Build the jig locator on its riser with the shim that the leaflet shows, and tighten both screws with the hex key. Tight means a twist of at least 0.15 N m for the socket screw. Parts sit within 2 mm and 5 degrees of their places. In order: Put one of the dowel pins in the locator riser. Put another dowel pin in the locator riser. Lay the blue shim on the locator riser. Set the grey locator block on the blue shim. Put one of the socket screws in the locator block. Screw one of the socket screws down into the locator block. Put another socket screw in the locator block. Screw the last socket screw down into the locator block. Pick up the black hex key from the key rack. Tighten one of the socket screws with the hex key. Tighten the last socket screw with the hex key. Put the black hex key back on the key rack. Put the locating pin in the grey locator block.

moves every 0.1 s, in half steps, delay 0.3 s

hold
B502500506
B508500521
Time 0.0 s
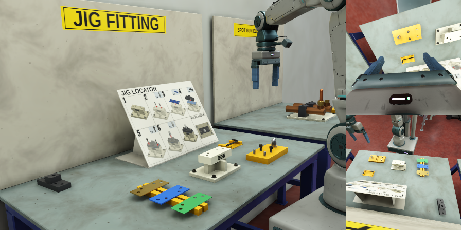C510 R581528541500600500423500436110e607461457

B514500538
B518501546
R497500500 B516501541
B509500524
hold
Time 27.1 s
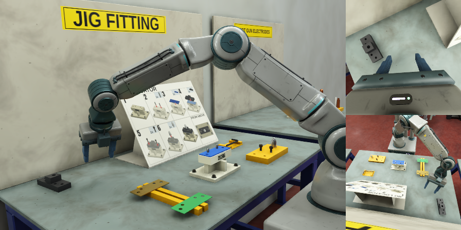C510 R435571480474585545586500551066e535493464

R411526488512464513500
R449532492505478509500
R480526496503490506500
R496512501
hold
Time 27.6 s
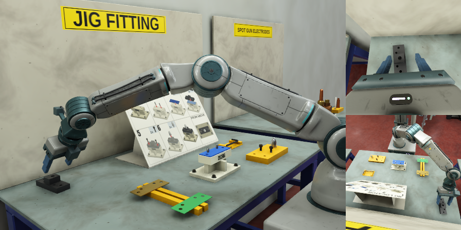C510 R405577476447575540560499580066e521513462

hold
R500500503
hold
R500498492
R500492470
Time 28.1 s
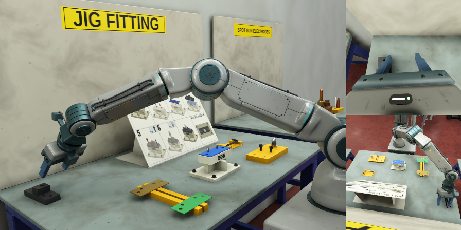C510 R404579476446574540559500581066e521513462

R499490445
R499492423500502500500
R499498423
R498502438
R498504462
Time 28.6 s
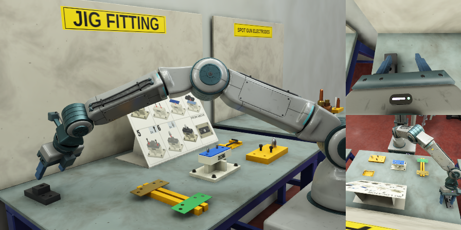C510 R404578468446574540559500581066e521513458

hold
R500500497
hold
hold
R499514501
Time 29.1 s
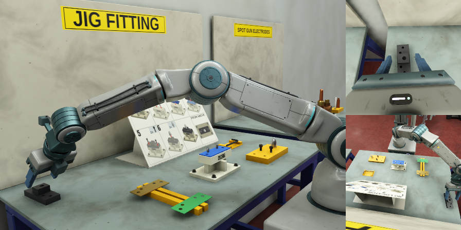C510 R404578457446574540560500580066e519514450

R494528503499502499500
R493538504
R493536504
R494532505
R494526503
R497514500
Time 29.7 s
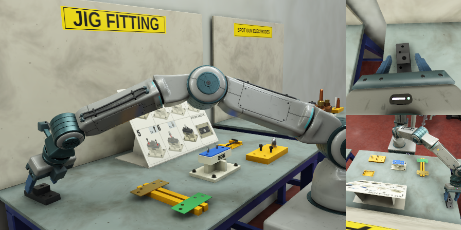C510 R402584457447575541561500580066e517519450

R500504500
hold
hold
R500498500499500501460
R500498500499500501460
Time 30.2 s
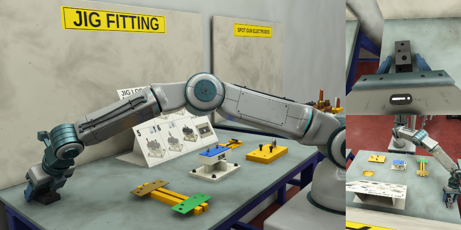C510 R401589458447574541561500580066e516522450

R500500500500500500460
R500500500500500500490
R500500500500500500490
R500500500500500500490
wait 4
R501478501
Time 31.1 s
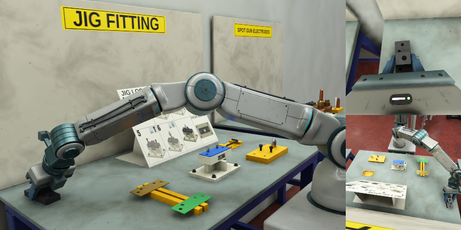C510 R401589458446574540561501580044e516521450

R504454502500502500500
R519424510501508501500
R542412514501516501500
R569430524501526501500
R592456531500532500500e543420510
R601476535500536500500
R604482538500538500500
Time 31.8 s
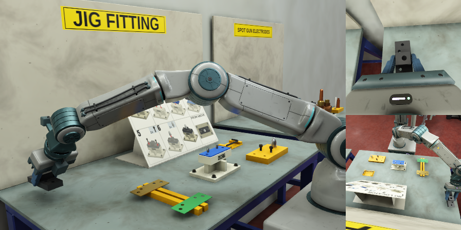C510 R406577459449574543565500576044e520513450

R606486537501540499500
R607486536501540499500
R606486534501540501500
R606484534501540501500
R607484533500540500500
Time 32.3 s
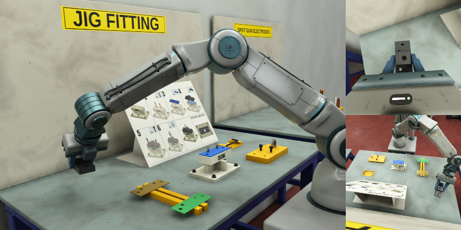C510 R434570469468574559588500548044e534492451

R607486533500540500500
R607486533501540499500
R606486531501538499500
R606486531500538500500
R607486533500540500500
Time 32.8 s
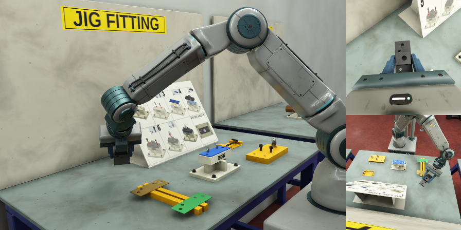C510 R462567477490574566599501514044e546481451

R607486530501540499500
R606486529501540499500
R607486530501540499500
R607486530500540500500
R606488529500538500500
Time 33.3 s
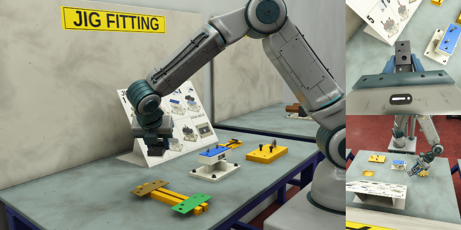C510 R490565485514574565598500479044e557473453

R605488527501538499500
R601492525501538499500
R594498524501536499500
R566510516500526500500
R536518508500514500500
